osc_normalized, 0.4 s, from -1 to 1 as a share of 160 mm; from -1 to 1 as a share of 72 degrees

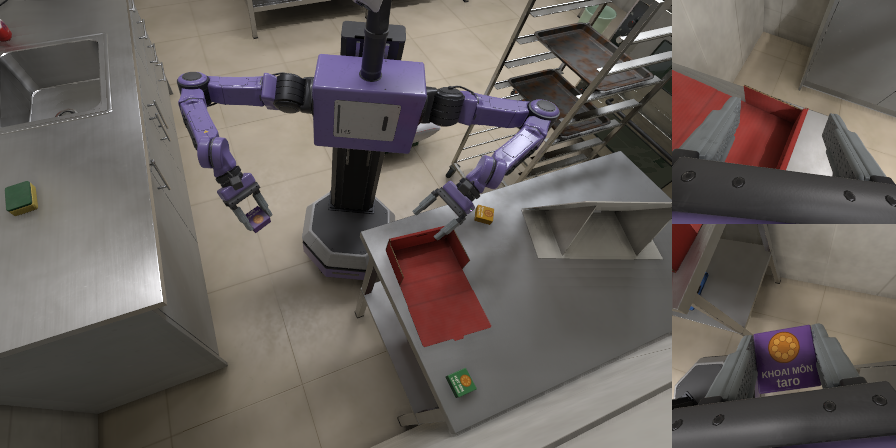R 484 -278 979, 43 51 -75, 76 -65 0, 56. L 445 196 977, 49 -66 -57, -81 -59 0, 84. Base. Camera 978 -48 1802, -52 -1 -85, -8 100 3

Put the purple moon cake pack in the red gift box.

[-0.036, 0.579, -0.008, 0.003, 0.004, 0.190, -0.10, 0.000, 0.000, 0.000, 0.000, 0.000, 0.000, -0.79, 0.000, 0.000, 0.000]
